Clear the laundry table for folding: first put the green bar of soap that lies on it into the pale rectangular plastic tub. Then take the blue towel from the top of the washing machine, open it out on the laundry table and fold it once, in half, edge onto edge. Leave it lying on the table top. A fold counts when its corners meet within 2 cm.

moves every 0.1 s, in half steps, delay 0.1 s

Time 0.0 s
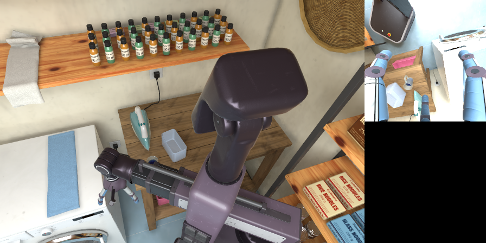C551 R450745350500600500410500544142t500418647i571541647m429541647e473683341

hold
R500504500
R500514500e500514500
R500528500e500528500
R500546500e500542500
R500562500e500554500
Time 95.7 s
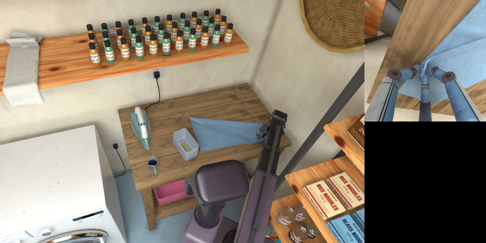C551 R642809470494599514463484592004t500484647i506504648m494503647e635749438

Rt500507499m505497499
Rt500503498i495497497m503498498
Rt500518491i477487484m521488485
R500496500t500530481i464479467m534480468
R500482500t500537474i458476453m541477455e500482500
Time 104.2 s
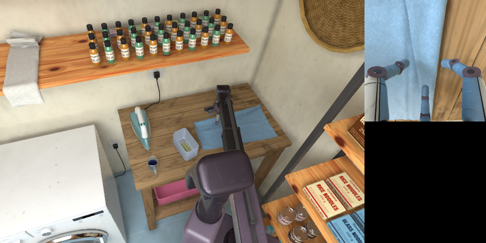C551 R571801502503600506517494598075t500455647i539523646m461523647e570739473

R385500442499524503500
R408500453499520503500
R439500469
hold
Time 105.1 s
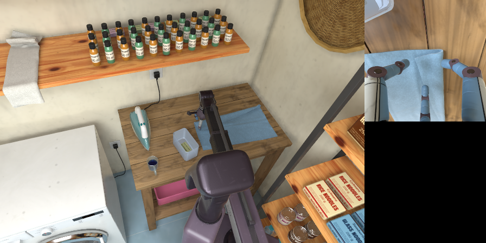C551 R548801491502600505533494594075t500455647i539523646m461523647e551739462

Ri491494503m510495503
Ri491494503m510494503
Ri489493501m512493501
Ri486492499m514492499
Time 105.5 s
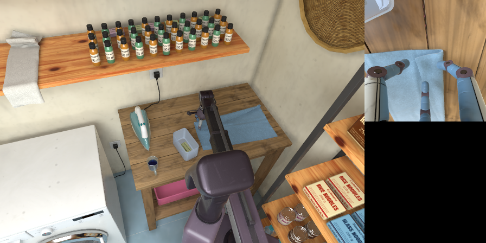C551 R548801491502600505533494594061t500455647i530517649m470517649e551739462

Ri485492498m515491497
Ri489494497m511494497
Ri493496498
hold
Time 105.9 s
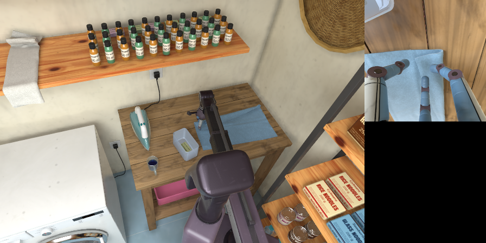C551 R548801491502600505533494594037t500455647i515509648m485508647e551739462

hold
R500506500
R500518500e500518500
R500536500e500536500
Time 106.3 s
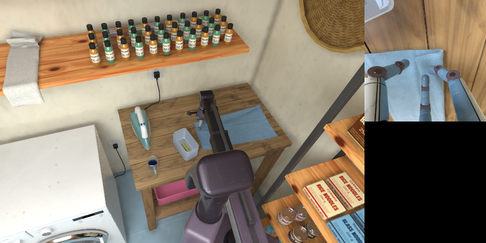C551 R548801491502600505533494594032t500455647i512507646m488507646e551739462

R500548500e500548500
R500550500e500550500
R500538500e500538500
hold
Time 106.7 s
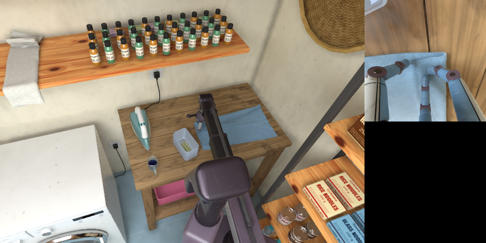C551 R548808491502600505533494594032t500455647i512507646m488507646e551745462

hold
hold
hold
Rt500515500
Rt500512504
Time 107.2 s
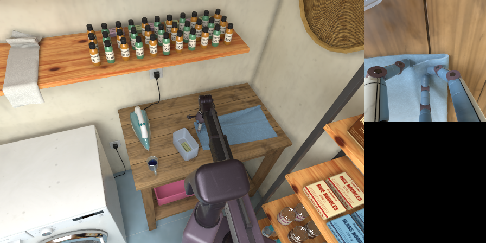C551 R548809491502600505533494594032t500455647i512507646m488507646e551748462

Rt500515503
Rt500517501
Rt500522497
Rt500523495
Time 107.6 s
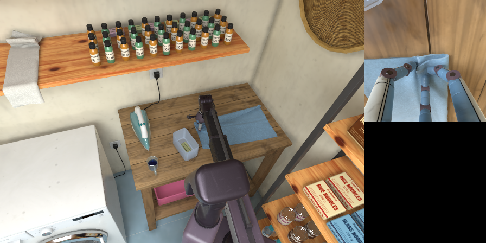C551 R548809490502600505533495594021t500472650i512507646m488507646e551748462

hold
Rt500509497
hold
hold
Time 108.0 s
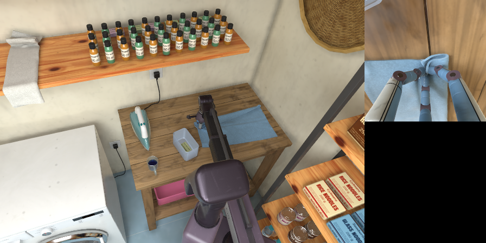C551 R548809491502600505533494594008t500492646i512508647m489508646e551748462

R500496500
R500484500e500484500
R500468500e500468500
R500458500e501458502
R500462500e501462502
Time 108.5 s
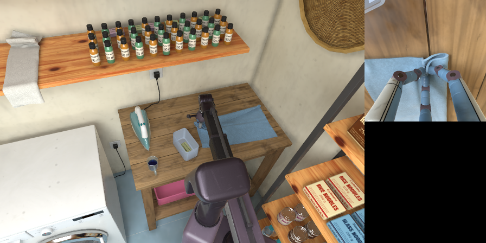C551 R548807491502600505533494594007t500493646i512508647m489508646e551746462

hold
hold
hold
hold
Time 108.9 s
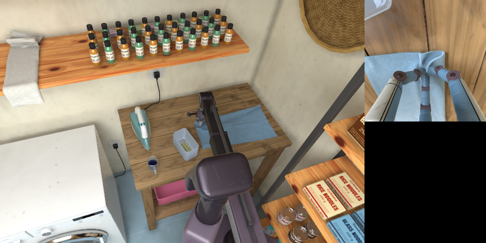C551 R548803491502600505533494594007t500493646i512508647m489508646e551742462

R500498500508500498500t500500501i499498500m501498500
R498496501517500497500t500503501i496496500m503497500
R498492504531500500500m504497500
R494486506541500505500t500506500i495496500m505497500
R492480514547498511500t500502499i493495499m506496499
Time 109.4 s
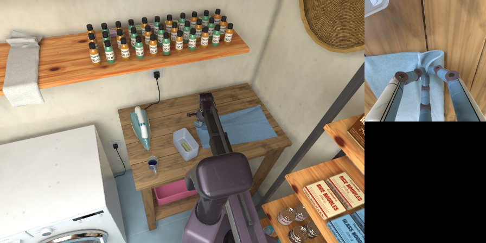C551 R548803491503599512533488594006t500493648i511508648m489507648e550742459

R488472522550498516500i492494498m507495499
R478464537550498516500t500503498i495496497m504497498
R470460554548498513500t500518491i480488486m519489487
R459468572536498509500t500531480i466480470m532481471
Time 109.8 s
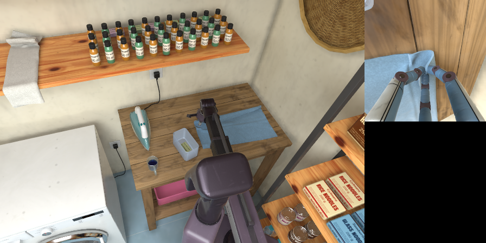C551 R546799495496594535533468589005t500491649i510506650m491505649e553742448

R453482585t500537471i458475455m540476457
R452504590496500500500
R456522585476500496500i459475456m539476458
R464534571459500495500
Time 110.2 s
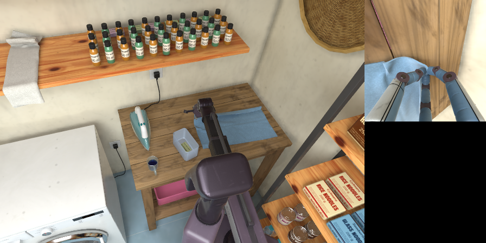C551 R540796506492587548534457584002t500495647i509507648m492506647e549742452

R471536555451500493500
R478532541446500493500
R486524530445500491500
R491516520453500492500
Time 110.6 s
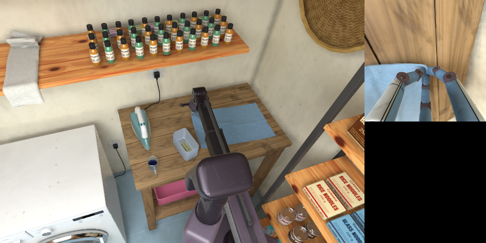C551 R535801515496596528533475591001t500495647i509507648m492506647e542742474

R494510513461500494500
hold
hold
hold
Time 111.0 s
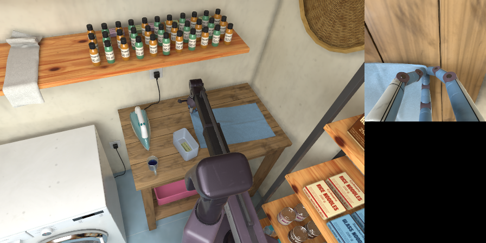C551 R533803517500600505533496594001t500495647i509507648m492506647e539742490

R500500500497500499500
hold
hold
hold
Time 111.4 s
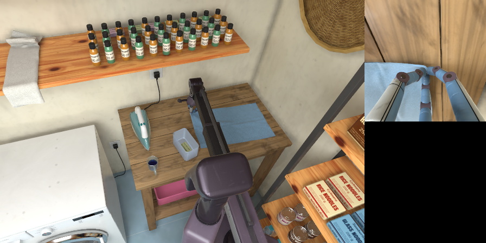C551 R533803517500600503533497594001t500495647i509507648m492506647e538742491

Rt500534473i460475458m538477460
Rt500520484i472482474m526483475
Rt500491497i501499494m498500495
Rt500469499i524512498m475513499
Rt500468500i529516499m471516500
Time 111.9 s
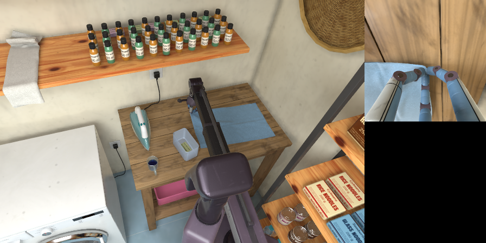C551 R533803517500600503533497595005t500491645i510506646m490506645e538742491

Rt500469501i527516501m472516502
Rt500487500i513507500m488507500
Rt500496500i503502500m497502500
hold
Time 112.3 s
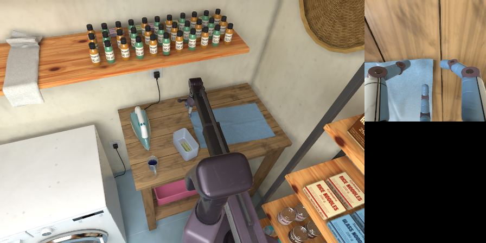C551 R533803517500600503533497595069t500458646i537521646m464521646e538742491

Rt500502500
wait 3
R521500504500496500500t500493500i505503500m495503500
R547500508498490501500t500492500i507504500m493504500
R586500518498482501500
R613500524498476501500
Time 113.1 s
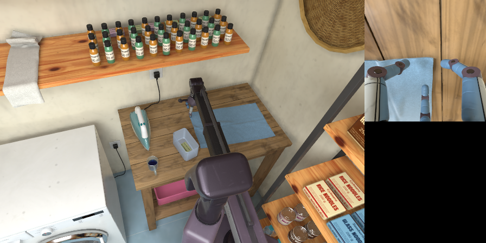C551 R535803518500600503531497595076t500454646i540523646m460523646e540742491

R634500528498472501500
R643500530497470499500
R647500530499468498500
R648500531499468498500
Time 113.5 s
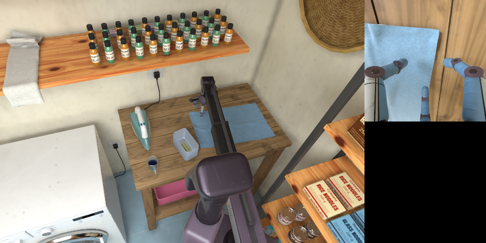C551 R556803522499600502516499599083t500451646i543525646m457525646e561742497

R648500531499468498500
R648500531497468499500
R648500531497468499500
R648500531498468501500
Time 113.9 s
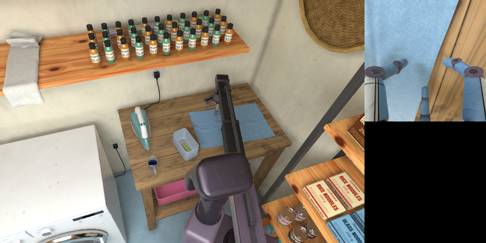C551 R578803527499600501499499600083t500451646i543525646m457525646e581742502

R648500531498468501500
R648500531500468500500
R648500531499468498500
R647500530499468498500
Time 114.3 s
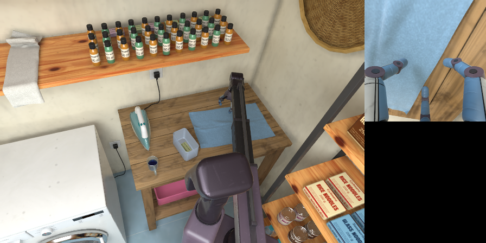C551 R598803531498600500485500599083t500451646i543525646m457525646e596742506

R647500530497468499500
R648500531498468501500
R648500531498468501500
R645500531498470501500
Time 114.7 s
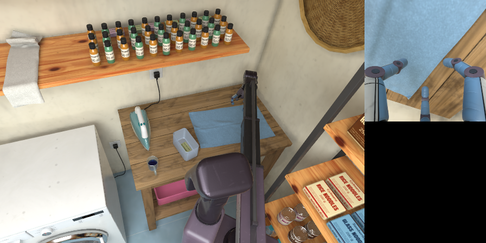C551 R620803536499600499468501595083t500451646i543525646m457525646e616742512

R628500525498474501500
R601500520500478500500
R564500512
hold
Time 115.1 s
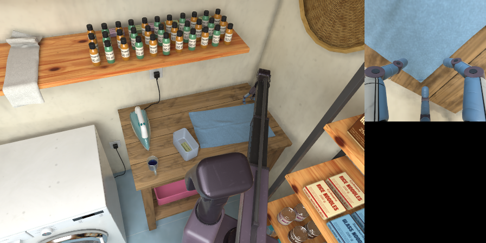C551 R641803541498600498454501589083t500451646i543525646m457525646e637742518

R513500502
R504500500
hold
hold
hold
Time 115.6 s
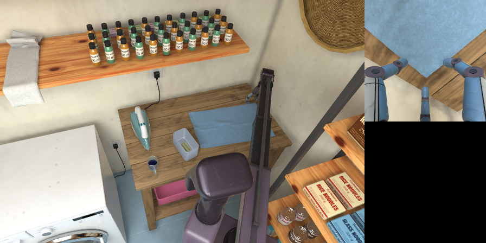C551 R644803541498600498452501588083t500451646i543525646m457525646e638742518

hold
Rt500521501i486492501
Rt500516503i491494503
Rt500517502i490494503
Rt500519499i489494501
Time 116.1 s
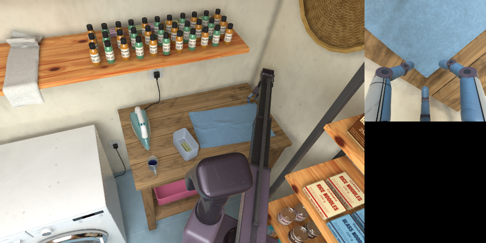C551 R644803541498600498452501588066t500467648i534520648m457525646e638742518

Rt500519498i487493500
Ri486492499
Ri486492498
Ri489493498
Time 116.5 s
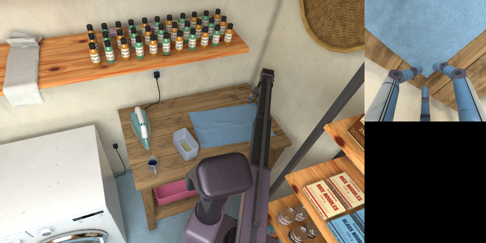C551 R644803541498600498452501588041t500486647i519511648m457525646e638742518

hold
hold
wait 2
R500502500
R500510500e500510500
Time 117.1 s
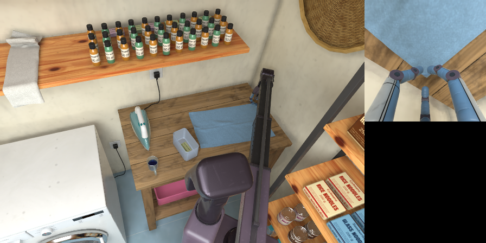C551 R644803541498600498452501588035t500487647i512507647m457525646e638742518

R500526500e500526500
R500540500e500540500
R500546500e500546500
R500538500e500538500
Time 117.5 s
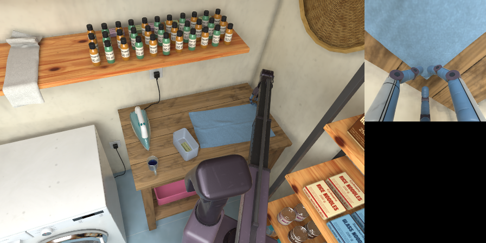C551 R644806541498600498452501588035t500487647i512507647m457525646e638744518

hold
hold
hold
hold
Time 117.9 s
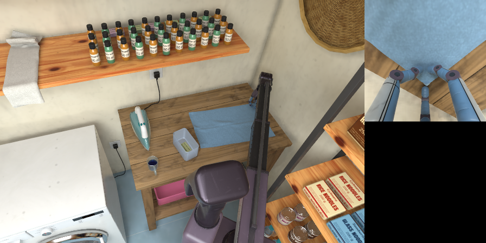C551 R644810541498600498452501588035t500487647i512507647m457525646e638749518

Rm509495500
Rm511493502
Rm509495504
Rm509495503
Rm509495503
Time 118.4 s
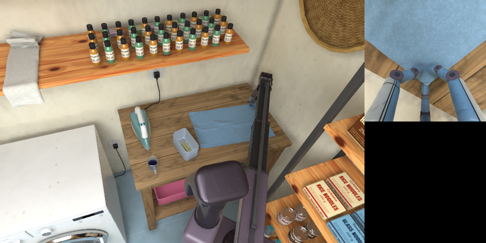C551 R644810541499600498452501588028t500487647i512506647m465520649e638749518

Rm509495503
Rm509495503
Rm510494502
Rm511493500
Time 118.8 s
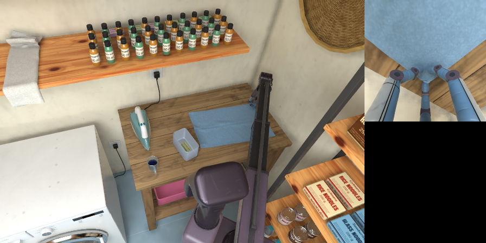C551 R644810541500600500452500588027t500487647i512506647m468519651e638749518

hold
hold
Rt500505500i495498500m519488495
hold
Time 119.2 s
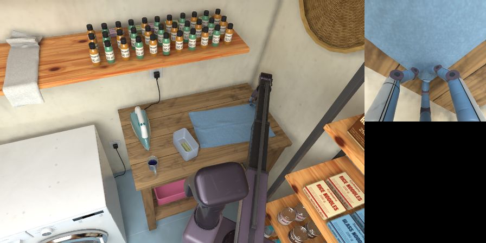C551 R645810542501600502452499588025t500488647i511506647m469518652e637749517

Rt500505500i495497500
Rt500506500i495497500
Ri495497500
Rt500505500i496497500m508495498
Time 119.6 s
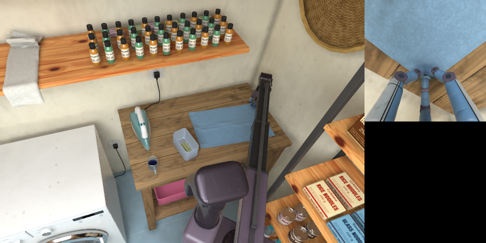C551 R644811541500600500452500588005t500494647i505504647m484509648e637749517

Rt500505500i496496500m507496499
Ri499498499m508496498
Rt500508496i492493495m511494495
R498504501502500496500t500521486i475483480m527484481
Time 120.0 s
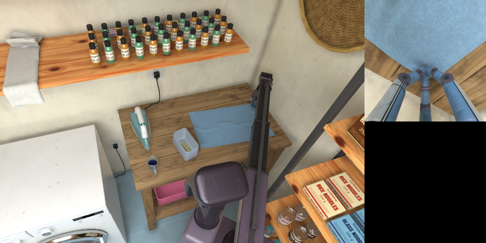C551 R644810541499600498452501588003t500496648i504505648m486509649e638749518

R498504501509500488500t500532476i463476463m539477465
R497500499516500476500t500535471i460474455m542475458
R497496499522500468500i461474456m541476459
R496488500525500461500
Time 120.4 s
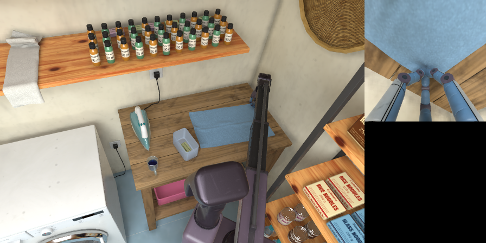C551 R644810541507600504452500588000t500497647i503505647m488508648e633749514

R497480499529500456500t500534472
R497470499530500453500
R494462499530500453500
R493456497530500453500
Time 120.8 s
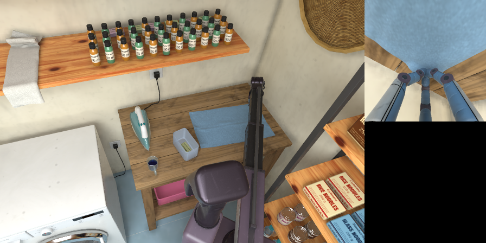C551 R644808541526595517452498588000t500497647i502506647m488508648e624749507

R493450497529498456500
R492444498531498455500
R492436498531498455500
R490430499531500455500
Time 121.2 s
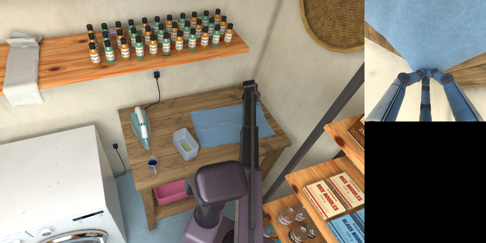C551 R644800541547583531451496587000t500497647i502506647m488508648e612749498

R487424498528500454500
R485418498528500454500
R482414497528500454500
R480408498531500455500
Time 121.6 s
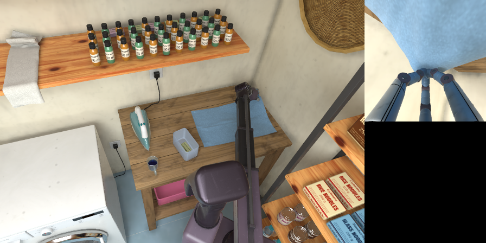C551 R642787541566561543449494586000t500497647i502506647m488508648e599749490

R476404499531500455500
R471400499531498455500
R466396498528498454500
R458394497528498454500
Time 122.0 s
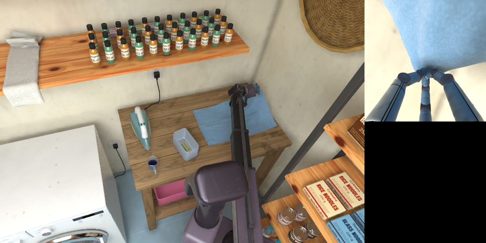C551 R639774541576540551448492585000t500497647i502506647m488508648e592749486

R453392496530500453500
R439392495531500455500
R422394496529500456500
R411406493526500463500
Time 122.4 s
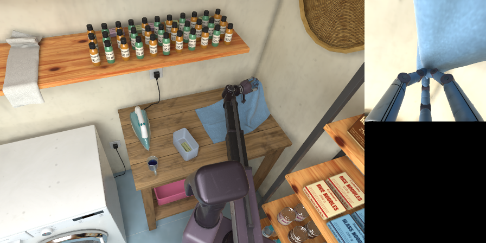C551 R632758541582514555446492584000t500497647i502506647m488508648e582749482

R409428493520500471500
R424452495
R451474497
R476486499502500496500
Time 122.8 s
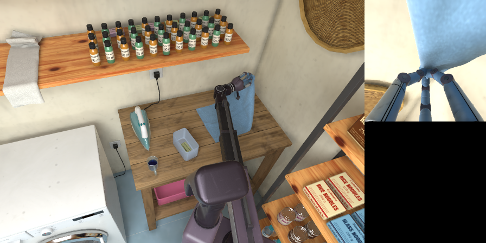C551 R619747540583496556444492583000t500497647i502506647m488508648e569749480

hold
R497498499
hold
hold
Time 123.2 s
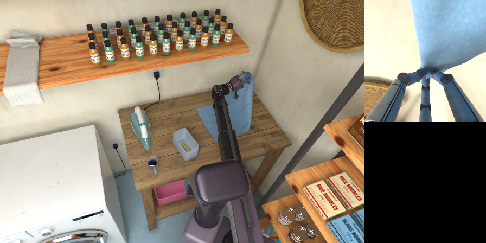C551 R617746540583495555444492583000t500497647i502506647m488508648e568749480

hold
hold
hold
hold
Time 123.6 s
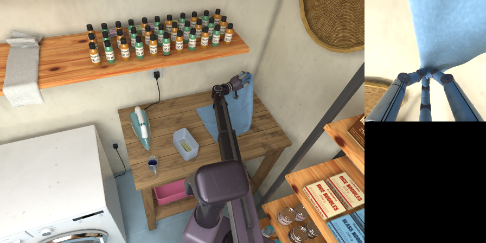C551 R617746540583495555444492583000t500497647i502506647m488508648e567749480

hold
hold
hold
hold
